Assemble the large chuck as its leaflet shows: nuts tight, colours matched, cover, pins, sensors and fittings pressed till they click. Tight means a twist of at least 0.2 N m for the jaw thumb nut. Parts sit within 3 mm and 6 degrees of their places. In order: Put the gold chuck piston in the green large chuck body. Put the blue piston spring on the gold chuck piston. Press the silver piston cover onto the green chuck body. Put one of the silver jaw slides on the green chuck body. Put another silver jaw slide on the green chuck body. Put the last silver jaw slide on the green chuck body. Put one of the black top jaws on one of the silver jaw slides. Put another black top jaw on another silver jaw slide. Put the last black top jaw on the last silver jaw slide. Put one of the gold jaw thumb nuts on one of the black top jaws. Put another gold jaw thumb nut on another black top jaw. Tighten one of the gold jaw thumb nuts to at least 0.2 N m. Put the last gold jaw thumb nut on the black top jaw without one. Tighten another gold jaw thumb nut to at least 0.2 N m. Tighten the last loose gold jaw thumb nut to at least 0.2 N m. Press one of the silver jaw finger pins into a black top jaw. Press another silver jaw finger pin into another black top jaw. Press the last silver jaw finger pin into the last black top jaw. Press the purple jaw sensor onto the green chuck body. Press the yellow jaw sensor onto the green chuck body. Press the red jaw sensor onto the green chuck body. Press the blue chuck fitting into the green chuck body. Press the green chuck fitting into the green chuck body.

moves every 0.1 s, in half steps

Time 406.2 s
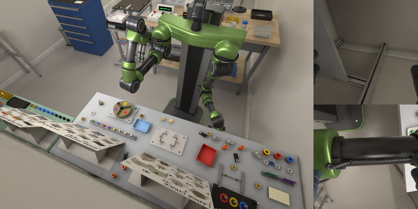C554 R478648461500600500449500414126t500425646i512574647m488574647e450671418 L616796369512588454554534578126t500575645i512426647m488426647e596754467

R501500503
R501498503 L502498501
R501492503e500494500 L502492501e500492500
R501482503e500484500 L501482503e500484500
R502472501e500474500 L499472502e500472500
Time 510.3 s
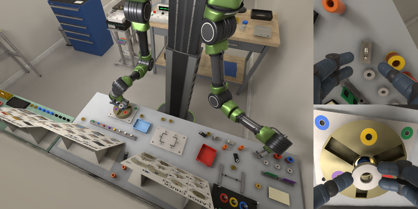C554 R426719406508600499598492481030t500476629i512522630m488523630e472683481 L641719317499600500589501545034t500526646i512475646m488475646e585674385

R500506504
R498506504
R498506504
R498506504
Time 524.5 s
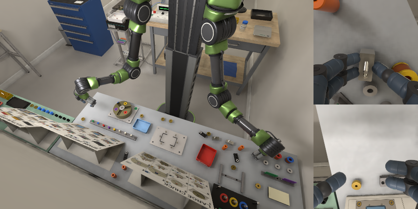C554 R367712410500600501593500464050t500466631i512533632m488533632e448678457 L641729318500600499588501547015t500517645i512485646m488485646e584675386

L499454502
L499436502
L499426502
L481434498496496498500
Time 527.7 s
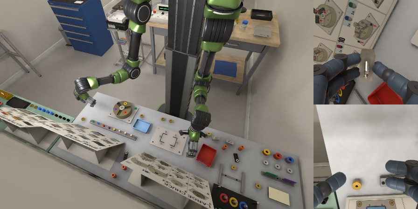C554 R367712410500600501593500464050t500466631i512533632m488533632e448678457 L535709316481570431497570571015t500517645i512486646m488486646e566683423

L394496531517488544500
L395496534520488541500
L395496534523486540500
L396498537527486537500
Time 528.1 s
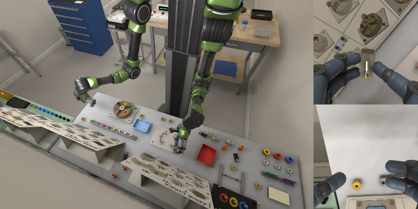C554 R367712410500600501593500464050t500466631i512533632m488533632e448678457 L517709322470572437476558578015t500517645i512486646m488486646e566683422

L395498539531486533500
L398498538533486529500
L405498537534486523500
L410500539533486518500
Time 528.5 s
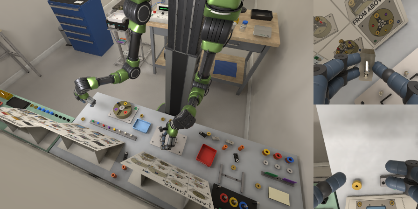C554 R367712410500600501593500464050t500466631i512533632m488533632e448678457 L500709328464577448462539584014t500517645i512486646m488486646e564683418

L413500538533486514500
L413500543535484510500
L413498543538482505500
L413498547539482501500
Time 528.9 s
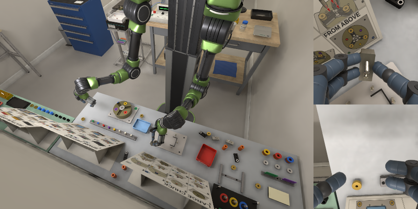C554 R367712410500600501593500464050t500466631i512533632m488533632e448678457 L485710335465585461452519585014t500517645i512486646m488486646e560683412

L412500549540482495500
L417500549539482492500
L424500548535482488500
L432500545531482486500
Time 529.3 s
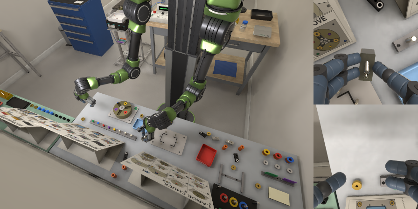C554 R367712410500600501593500464050t500466631i512533632m488533632e448678458 L472711343473593477443504582014t500517645i512486646m488486646e553681405

L436500545527482484500
L432502550528480482500
L424502557528478478500
L419502563526476477500
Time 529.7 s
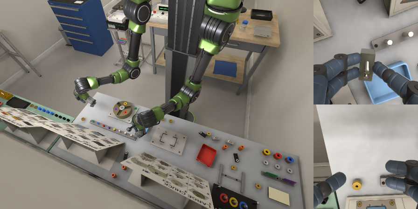C554 R367712410500600501593500464050t500466631i512533632m488533632e448678458 L460712352486599490434498575014t500517645i512486646m488486646e544678400

L415502570522476477500
L417504576516476481500
L418504578511474485500
L421504582507474490500
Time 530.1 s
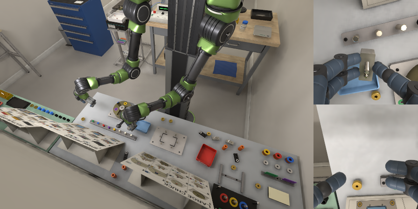C554 R367713410500600501593500464050t500466631i512533632m488533632e448678458 L446713364498600498423500564014t500517645i512486646m488486646e533675399

L424504585504474495500
L426502589503474499500
L428504594502474501500
L431504598500474500500
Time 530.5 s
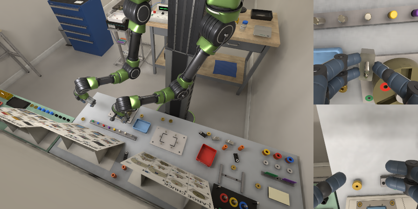C554 R367713410500600501593500464050t500466631i512533632m488533632e448678458 L433714379501600500415501552014t500517645i512486646m488486646e527673403

L432504601500474500500
L440504593499476502500
L452504581499480502500
L470502559
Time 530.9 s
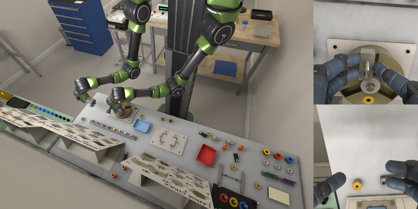C554 R367713411500600501593500464050t500466631i512533632m488533632e448678458 L423715394501600500409501540014t500517645i512486646m488486646e522672408

L484500532501494503500
L496498513
hold
hold
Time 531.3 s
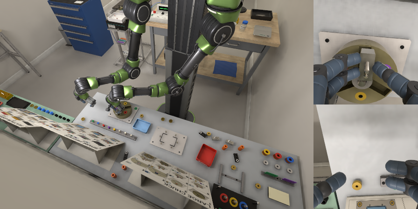C554 R367712410500600501593500464050t500466631i512533632m488533632e448678458 L421715396500600500408500539014t500517645i512486646m488486646e521671409

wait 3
L504498500
L507498499
hold
L504496500
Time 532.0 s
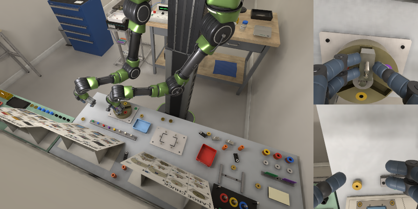C554 R367712410500600501593500464050t500466631i512533632m488533632e448678458 L422715396500600500408500539014t500517645i512486646m488486646e522672409

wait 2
L502498501
L504502502
L504504502
L506504501
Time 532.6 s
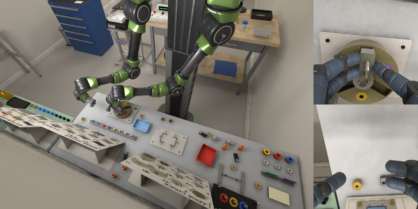C554 R367713410500600501593500464050t500466631i512533632m488533632e448678458 L422716396500600500408500539014t500517645i512486646m488486646e522672410

L506504501
L504504500
L504504502
L504504502
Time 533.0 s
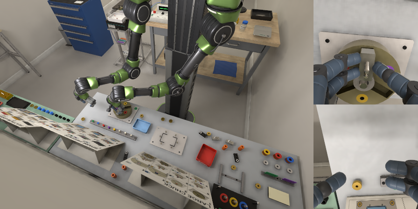C554 R367712410500600501593500464050t500466631i512533632m488533632e448678458 L422717396500600500408500539014t500517645i512486646m488486646e522672410

L504504502
L502504501
L502504501
hold
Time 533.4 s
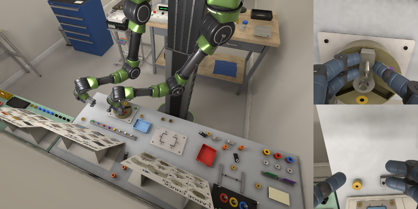C554 R367712410500600501593500464050t500466631i512533632m488533632e448678458 L422718396500600500408500539014t500517645i512486646m488486646e522672410

L504504500
L504504500
L504504500
L502504501
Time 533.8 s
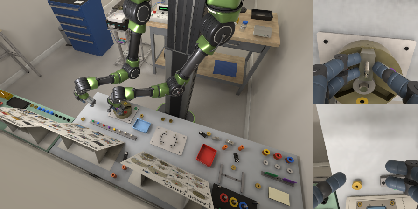C554 R367712410500600501593500464050t500466631i512533632m488533632e448678458 L422719396500600500408500539014t500517645i512486646m488486646e522672410

L502504501
L502504501
L502502501
L502504501
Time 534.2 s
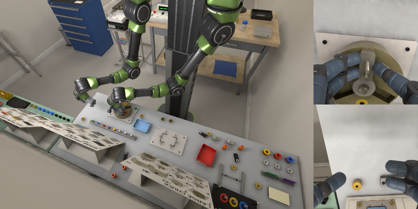C554 R367712410500600501593500464050t500466631i512533632m488533632e448678458 L422720396500600500408500539014t500517645i512486646m488486646e522672410

hold
hold
hold
Lt500494498i500505498m500506498
Lt500500501i500501500m500501500
